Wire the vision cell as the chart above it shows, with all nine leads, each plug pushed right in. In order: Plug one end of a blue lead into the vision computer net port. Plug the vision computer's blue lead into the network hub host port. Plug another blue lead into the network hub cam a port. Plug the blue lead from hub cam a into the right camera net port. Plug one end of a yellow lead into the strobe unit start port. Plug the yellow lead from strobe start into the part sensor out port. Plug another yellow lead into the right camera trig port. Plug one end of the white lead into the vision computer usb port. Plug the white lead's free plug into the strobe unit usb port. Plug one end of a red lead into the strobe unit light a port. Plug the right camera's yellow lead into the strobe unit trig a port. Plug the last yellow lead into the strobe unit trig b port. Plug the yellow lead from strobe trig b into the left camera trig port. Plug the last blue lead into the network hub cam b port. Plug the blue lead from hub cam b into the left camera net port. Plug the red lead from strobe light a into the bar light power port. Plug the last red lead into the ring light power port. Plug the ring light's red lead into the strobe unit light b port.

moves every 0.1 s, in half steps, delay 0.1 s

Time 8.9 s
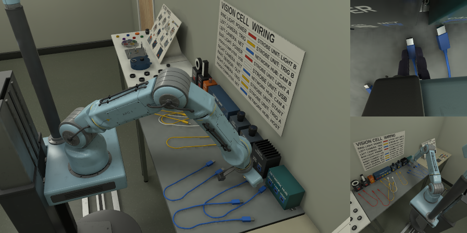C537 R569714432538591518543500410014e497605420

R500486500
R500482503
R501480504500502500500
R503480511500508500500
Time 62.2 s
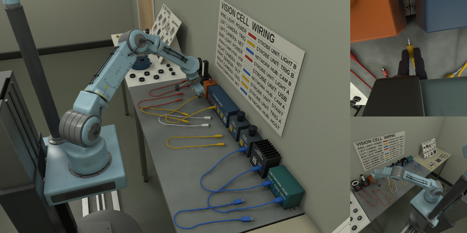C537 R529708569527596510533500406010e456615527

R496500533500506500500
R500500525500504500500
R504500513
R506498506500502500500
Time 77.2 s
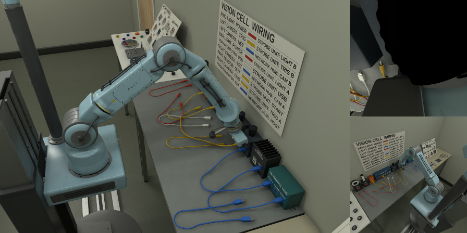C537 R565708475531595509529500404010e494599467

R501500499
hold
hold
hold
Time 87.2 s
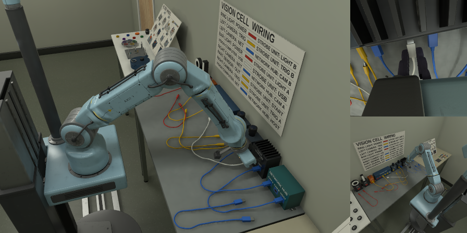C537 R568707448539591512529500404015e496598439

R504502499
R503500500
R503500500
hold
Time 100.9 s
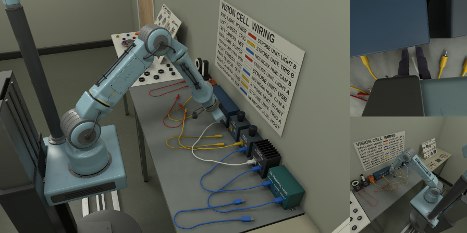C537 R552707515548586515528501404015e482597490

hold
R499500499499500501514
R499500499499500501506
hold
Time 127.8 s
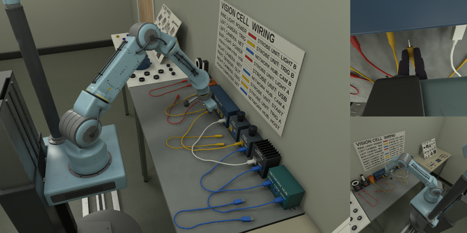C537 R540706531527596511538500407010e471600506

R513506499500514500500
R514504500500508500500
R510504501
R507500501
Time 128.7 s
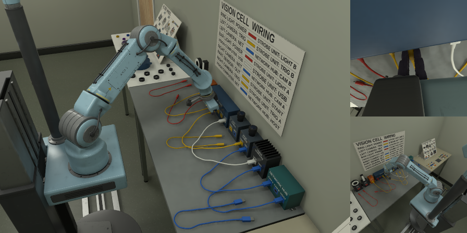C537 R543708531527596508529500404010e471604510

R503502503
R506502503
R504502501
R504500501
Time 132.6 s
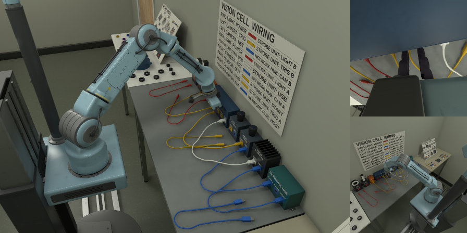C537 R546702527528596507524500403017e471601508

R502502436500514500500
R499502436500514500500
R499504436500516500500
R500504438500516500500e506490483
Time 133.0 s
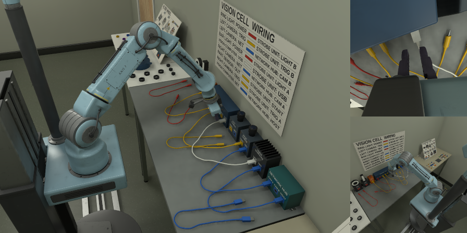C537 R546703514529596504513500401021e473597502

R502504439500516500500
R500508443500514500500
R500512449499508499503
R502514459500502500503
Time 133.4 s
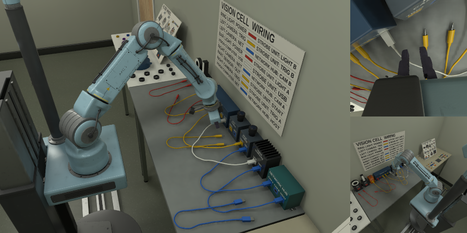C537 R546705501529596501504500400023e475596498

R502514467500500500497
R502514476
R499510487
R500506492
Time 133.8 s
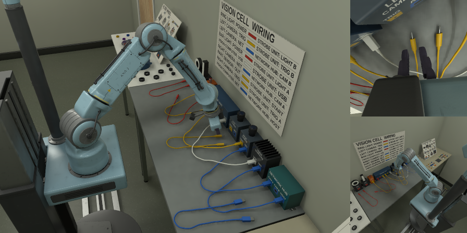C537 R546707496529596501504500400020e478596494

hold
hold
R500500500
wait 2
R501502501
R503504500
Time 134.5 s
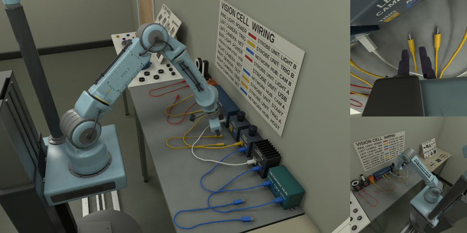C537 R546708495529596501504500400020e479596493

R504508501
R506512500
R506518500
R504520499499500501500
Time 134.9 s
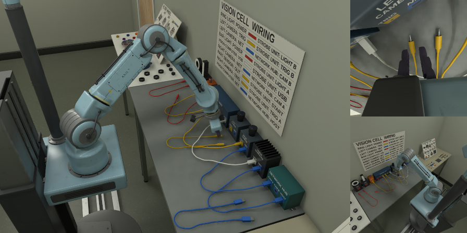C537 R547710495529596501504500400020e481598493

R503518500
R501514501
R500510500
R500506500
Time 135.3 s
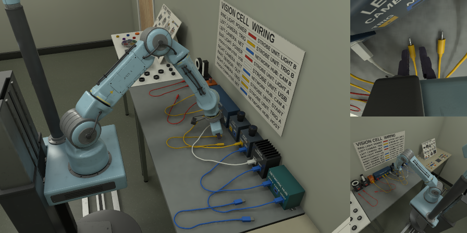C537 R547713495529596501504499400020e482600494

hold
hold
R500500500500500500480
hold
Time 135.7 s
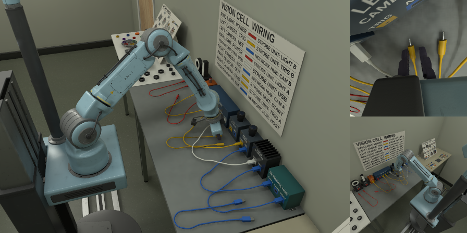C537 R547714495529596501504499400020e483601494

hold
hold
hold
hold
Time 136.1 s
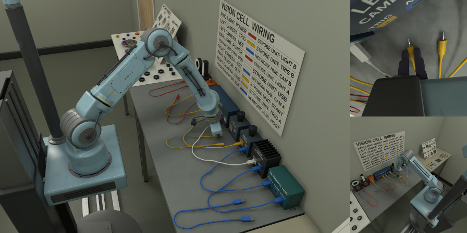C537 R547714495529596501504499400010e483601494

hold
hold
R500498500
R500494500
R500486503
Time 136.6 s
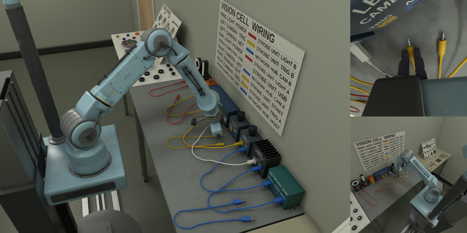C537 R547714495529596501504499400010e483601494

R500480503
R501472504
R504466507
R504462516
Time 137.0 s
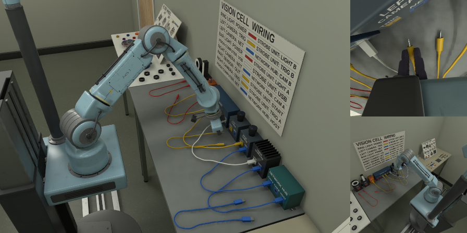C537 R548709496529596501504500400010e480598494

R501464524500498500500
R497474534500492500500
R495486544500484500500
R495494547500484500500
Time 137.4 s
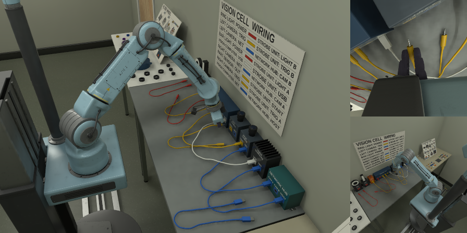C537 R548702502529596502508499400010e475596497

R491500545500486500500
R490502547501486499500
R490500547501486499500
R490500547500484500500
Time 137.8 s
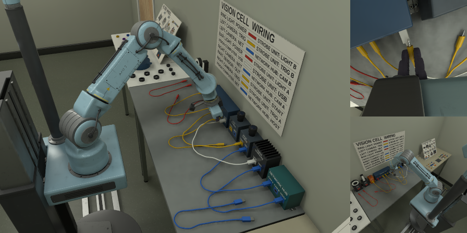C537 R546702514529596506521500402010e473596500

R490504547500484500500
R496516535500490500500
R500526523
R503526511
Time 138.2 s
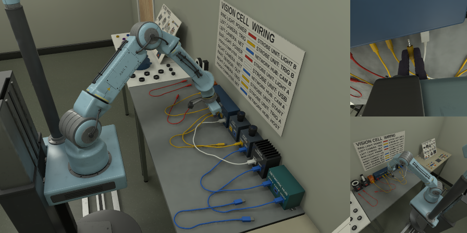C537 R545704521528596508528499404010e473598502

R504520507
R507512504
R507506501
hold
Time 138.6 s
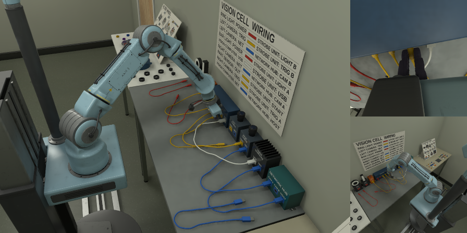C537 R546708522528596508528500404010e475601504

R501500501
hold
R500500500
hold
R501498501501500501500
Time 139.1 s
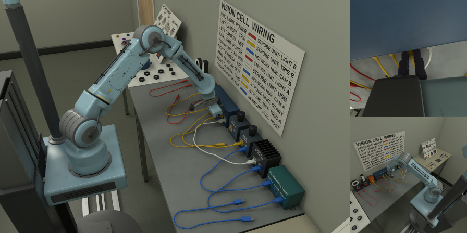C537 R546708522528596508528500404010e475602504

R506498503501498501500
R508498503
R506500503
R506500503e497506508
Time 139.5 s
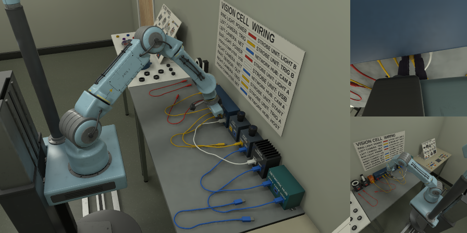C537 R547708523528596509529500404010e476602503

R507500501
R508500503
R510500504
R511500503
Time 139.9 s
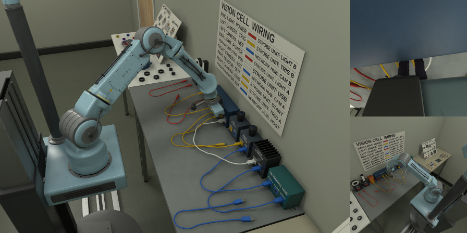C537 R549708523527596509529500404010e476604505

R510498504
R513498504
R514498506
R514498506
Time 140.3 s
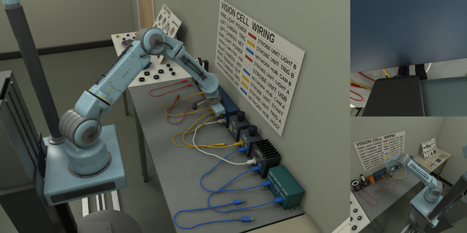C537 R550708524527596508529500404010e477605505

R513498504
R511498503
R511500503
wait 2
R508500503
R506500503
R501500501
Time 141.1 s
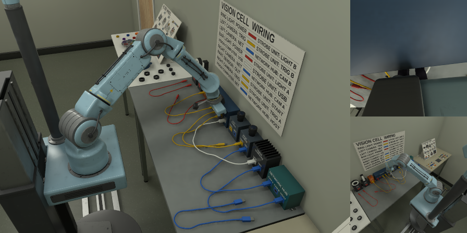C537 R550708524526596508529500404010e477605505

R500498500
hold
hold
R500498500500500500514
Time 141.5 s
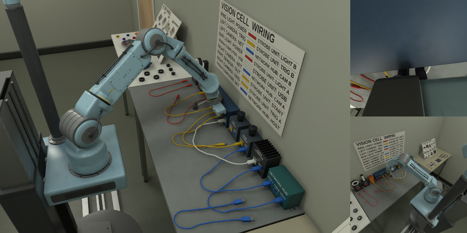C537 R550708524527596509529500404010e477605505

R501498501500500500506
hold
R499502501
R499502501
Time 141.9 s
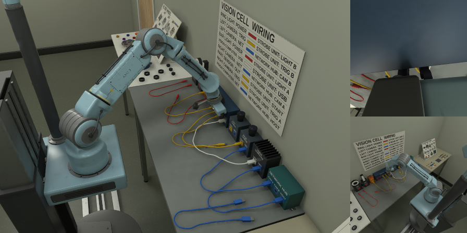C537 R550707524527596509529500404016e477605505

hold
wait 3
R497496500
R496490499
R494482497
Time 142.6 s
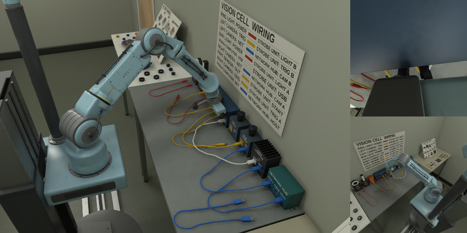C537 R550707524527596509529500404016e477604505

R492476494
R490476482500502500500
R493484465500506500504
R497494449500508500500
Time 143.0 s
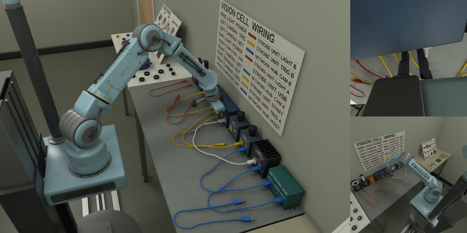C537 R548702521527596508528500404016e474600503

R498502438500510500500
R499502434500510500500
R498500432500510500500
R499500431500510500500
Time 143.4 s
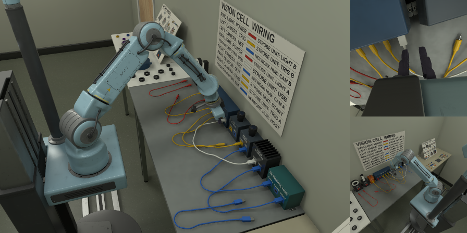C537 R548702508528596506521500402020e476596497

R499502431500510500500
R499504434500512500503
R500504435500512500500
R500510443
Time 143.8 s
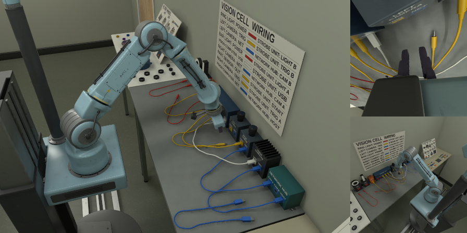C537 R547703493529596504512501401020e478593489

R499516450500502500500
R499518462500502500503
R499516473500500500496
R500514483
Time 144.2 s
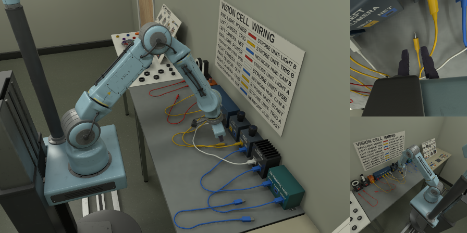C537 R547706483529596504510501401023e483592480

R501508490
R501502496
R500500497
hold
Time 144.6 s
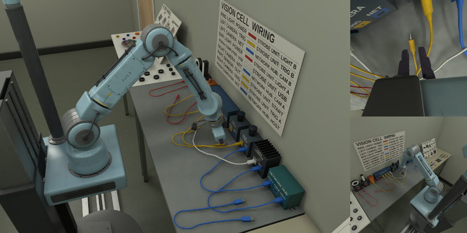C537 R547707481529596504511501401019e484592479

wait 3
R500502500
R501506501
R501510501500502500500
R504514501
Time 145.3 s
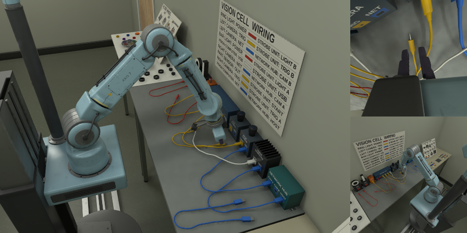C537 R547708481529596504510501401019e485593479

R503518500499500499500
R500522500
R500520500
R501516499
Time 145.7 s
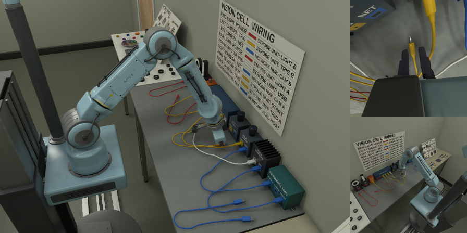C537 R548712481529596503510500401019e487596479

R500510500
R499506501
R500504500
hold
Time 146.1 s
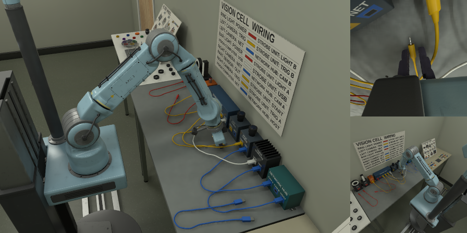C537 R548714481529596503510500401019e488597479

R500502500500502500481
hold
hold
hold
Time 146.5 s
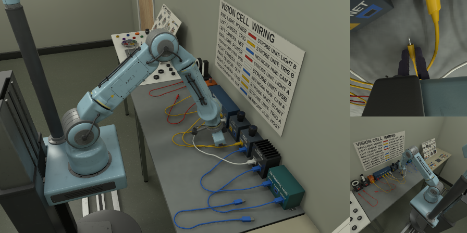C537 R548714481529596503509500400011e488597479

hold
hold
hold
hold
